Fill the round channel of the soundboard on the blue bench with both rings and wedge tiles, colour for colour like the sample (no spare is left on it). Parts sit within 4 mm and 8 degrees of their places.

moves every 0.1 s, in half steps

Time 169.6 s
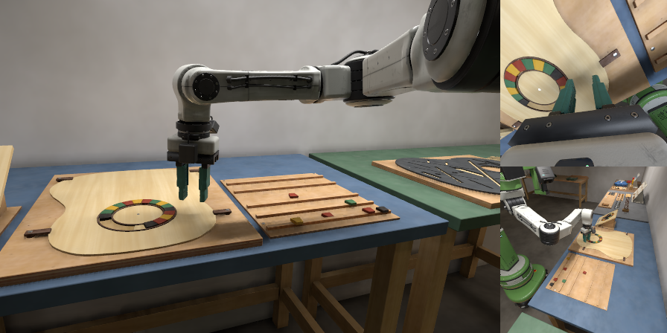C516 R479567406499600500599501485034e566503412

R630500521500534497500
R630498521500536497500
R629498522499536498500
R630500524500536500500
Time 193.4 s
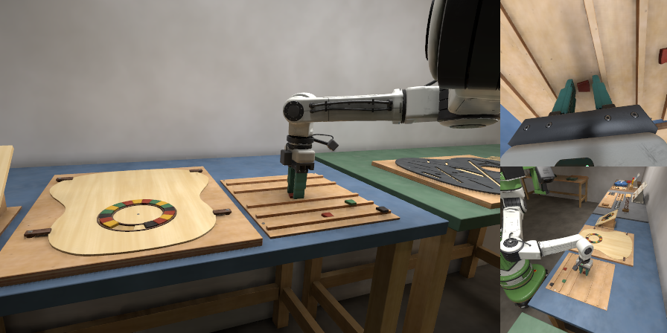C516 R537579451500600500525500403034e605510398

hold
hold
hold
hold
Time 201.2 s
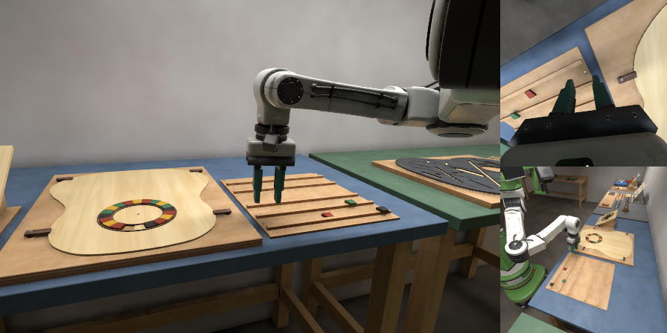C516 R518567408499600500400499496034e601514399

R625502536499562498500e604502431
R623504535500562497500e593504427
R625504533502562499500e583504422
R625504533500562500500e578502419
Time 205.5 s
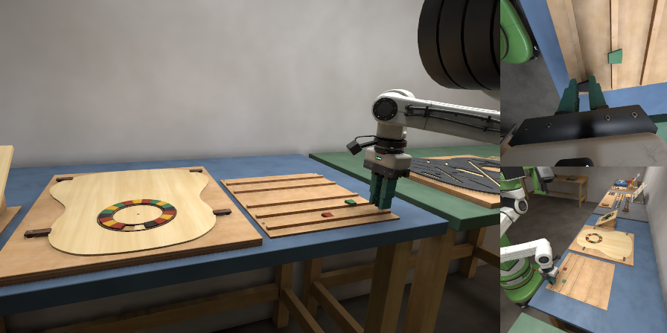C516 R583574426500600500462500593022e637520359

R429480481500466500500e486486536
R410482477498452501500e478488548
R393484473497440500500e466488562
R382486469496430501500e456490571
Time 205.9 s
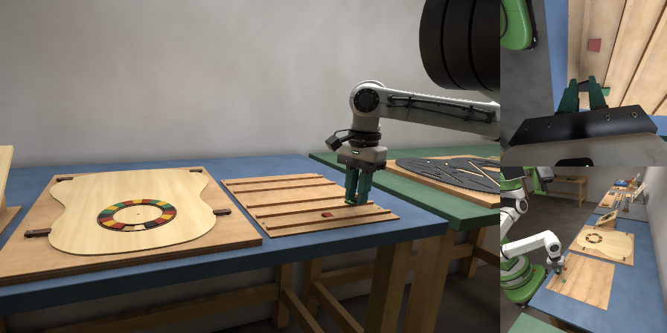C516 R565570421501600499434501575022e632517369

R381488467497426503500e447492574
R385490466497426503500e441492573
R384492465497426503500e431490576
R381494464497426503500e421490577
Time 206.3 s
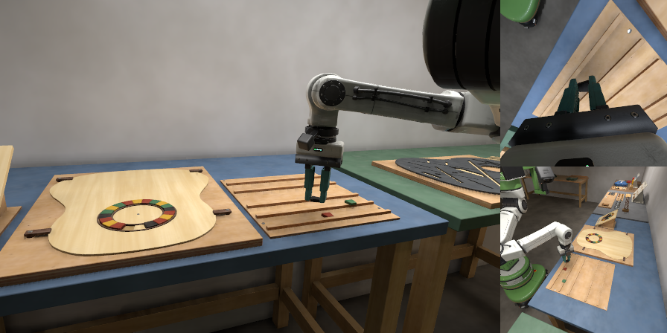C516 R539568414501600497404501529022e619515386

R381496464497426503500e410496573
R382496466495426504500e405494567
R384498467495426504500e398492562
R385498469497426505500e395492555
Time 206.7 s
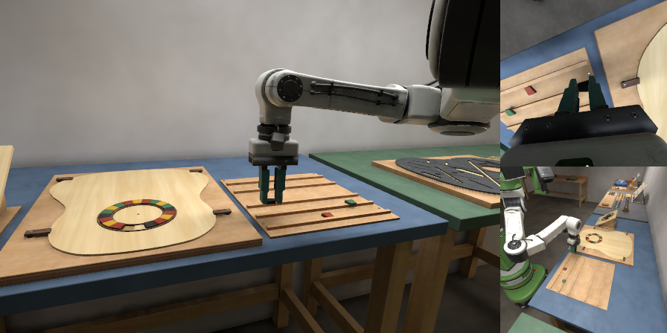C516 R517567407501600495402500480022e599513401

R385498469497426505500e391494548
R385498469497426505500e385490540
R384502467497426505500
R384504465498426507500
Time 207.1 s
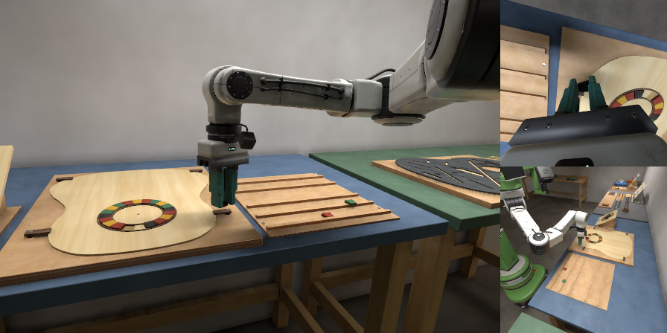C516 R489567400502600492432496426022e574511409

R384506462498426507500
R387508462498428507500
R395508466496432508500e394494498
R405508471496438508500e405490493
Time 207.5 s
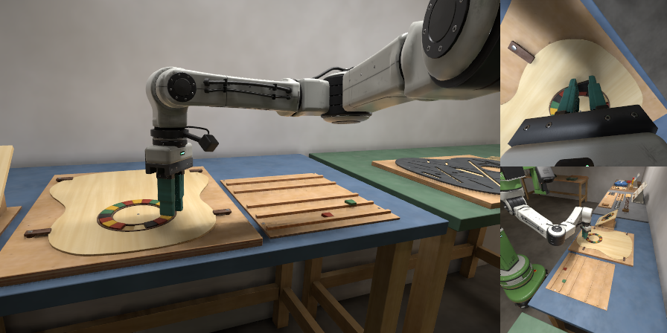C516 R468569392502600491474492404022e549511411

R422510479497450505500
R440512485498464504500
R461510491500478503500
R478508495501486502500
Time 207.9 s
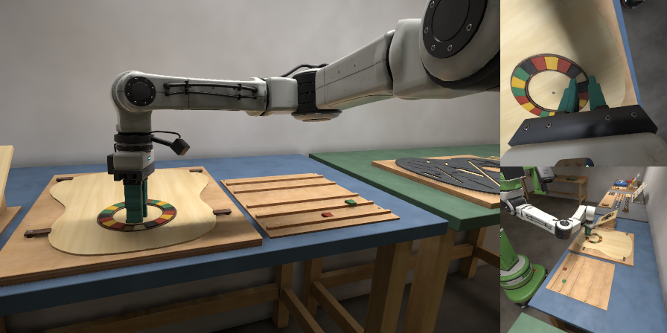C516 R452571388502599489507489401022e535511408

R490506498
R497504500
hold
hold
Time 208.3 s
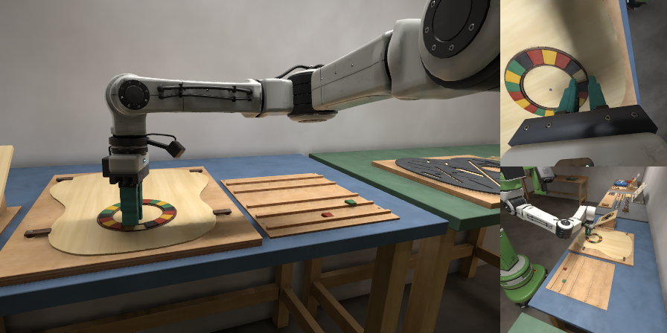C516 R450573388502599490511490401022e534511408

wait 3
R501500502
hold
hold
R502498499
hold
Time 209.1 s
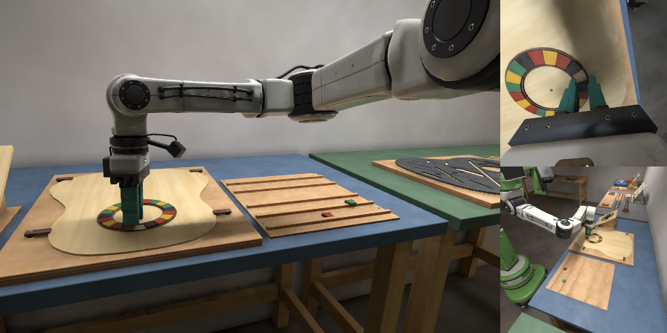C516 R450573388502599490511490401022e534511408

R500500500
R500504500
R500508500
R500510500
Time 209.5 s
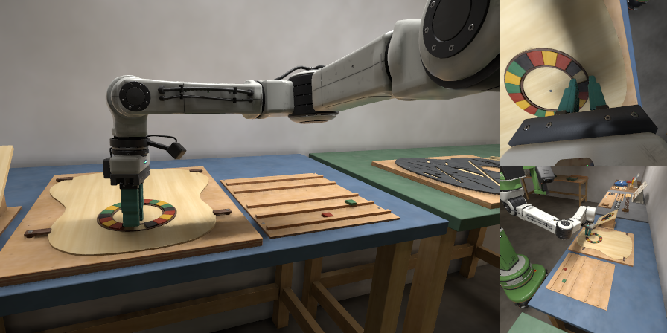C516 R450574388502599490511490401022e534512408

R498508501500502500500
R496504501500508500500
R494502502501512502500
R494500502501512502500
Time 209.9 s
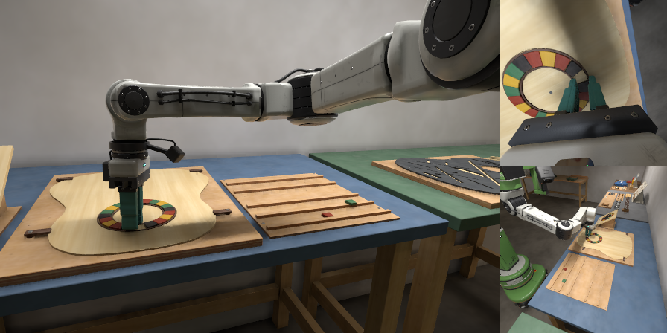C516 R449575388501600490506490401022e534513407

R497500503
R498502501506502500500
R499504498511500501500
R500502497511500501500
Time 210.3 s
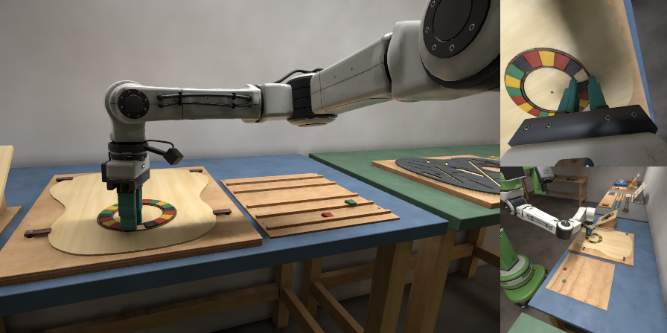C516 R449576388500600494504494400022e534513407

R500500497510498499500
R502500499
R502500499503500500500
hold
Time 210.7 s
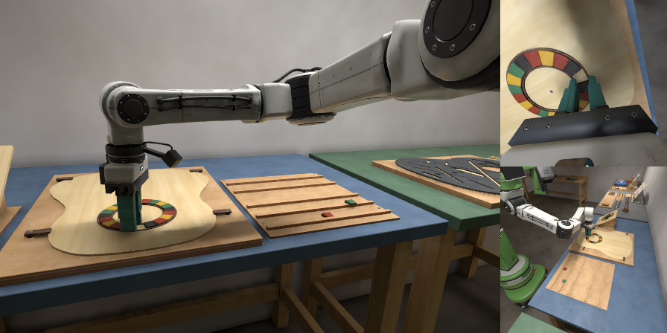C516 R449576388500600499504499400022e533513407

hold
R500500500500500500515
R500500500500500500512
hold
hold
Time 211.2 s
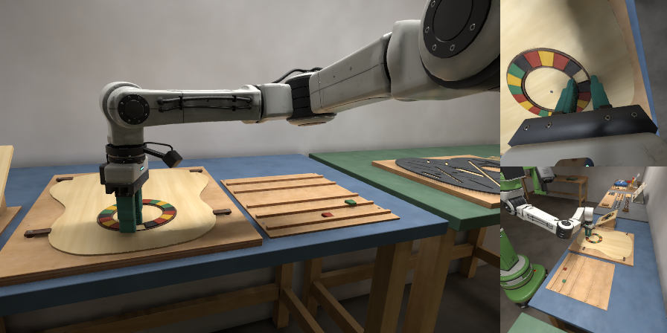C516 R449576388500600499504499400028e533513407

hold
hold
R500498500
R500488500e500488503
R501478502e501482504
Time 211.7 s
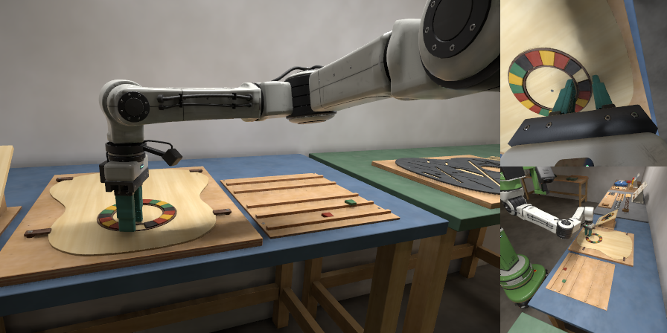C516 R449574388500600499504499400034e533512407

R505464506e505478506
R510452515500500500540e513472510
R518440524500500500540
R522434529500500500540
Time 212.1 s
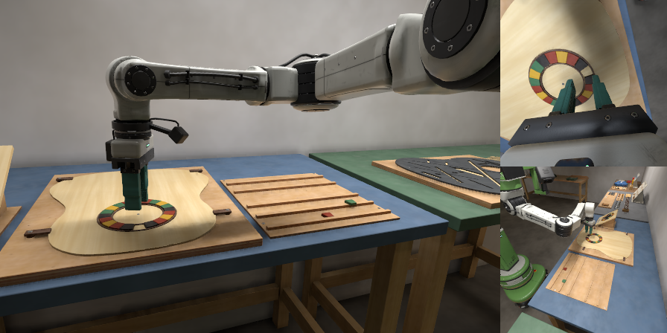C516 R452564392500600499504499400038e536506409

R523432533500500500540
R523436533502500499540
R521444532502500499540
R519454529500500500534e518468506
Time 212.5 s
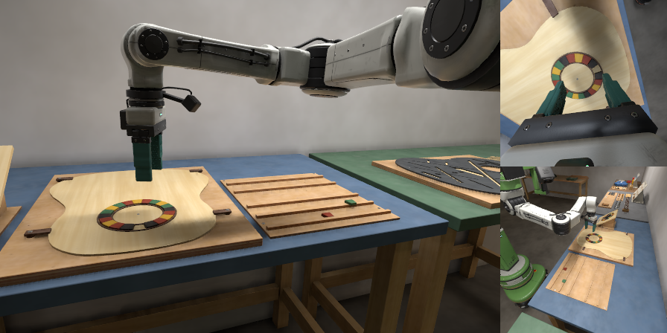C516 R456552398500600500504500400069e541499411

R515472524
R510488518
R505498509
hold
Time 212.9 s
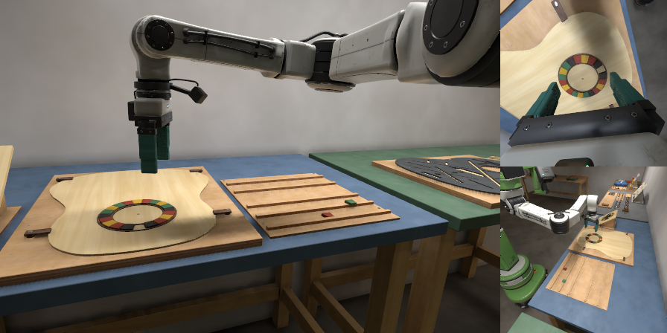C516 R458548402500600500504500400094e544496412

R501500502
hold
hold
hold
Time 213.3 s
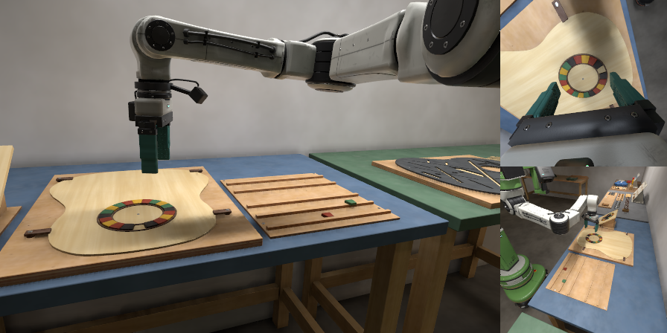C516 R458548402500600500504500400094e544496412

hold
hold
hold
hold
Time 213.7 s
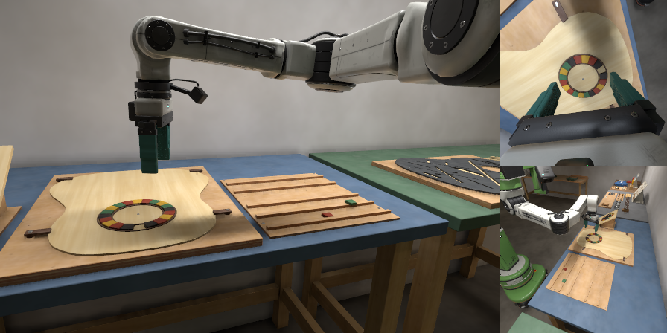C516 R458548402500600500504500400094e544496412

done
